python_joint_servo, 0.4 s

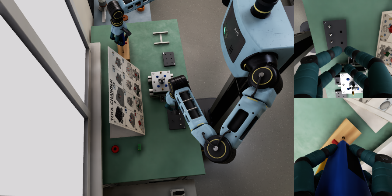R joints 63 33 -69 57 67 -83 -22, 588 -282 1036, 0 -1 -100, 73 68 -1, 18, tips 20 -16 129, 19 18 130, -19 17 130, -19 -17 130. L joints 56 51 -85 125 -120 85 71, 341 146 1034, 0 1 -100, 100 -7 0, 3, tips 19 10 131, 19 -10 131, -19 -9 131, -19 10 131. Torso joints 918. Base. Camera 482 577 2106, -1 -41 -91, -100 8 -2
right.servo_j([1.107, 0.571, -1.196, 0.988, 1.172, -1.449, -0.377])
right.gripper.move(0.018)
right.move_thumb(0.020, -0.016, 0.129)
right.move_index(0.019, 0.018, 0.130)
right.move_middle(-0.019, 0.017, 0.130)
right.move_ring(-0.019, -0.017, 0.130)
left.servo_j([0.973, 0.882, -1.485, 2.178, -2.103, 1.481, 1.239])
left.gripper.move(0.003)
left.move_thumb(0.019, 0.010, 0.131)
left.move_index(0.019, -0.010, 0.131)
left.move_middle(-0.019, -0.009, 0.131)
left.move_ring(-0.019, 0.010, 0.131)
torso.move(0.918)
base.move(0.000, 0.000, 0.000)

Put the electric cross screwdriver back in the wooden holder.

right.servo_j([1.096, 0.558, -1.197, 0.961, 1.167, -1.429, -0.389])
right.gripper.move(0.003)
right.move_thumb(0.018, 0.009, 0.116)
right.move_index(0.019, -0.021, 0.105)
right.move_middle(-0.019, -0.021, 0.105)
right.move_ring(-0.017, 0.022, 0.104)
left.move_thumb(0.019, 0.010, 0.130)
left.move_index(0.019, -0.009, 0.131)
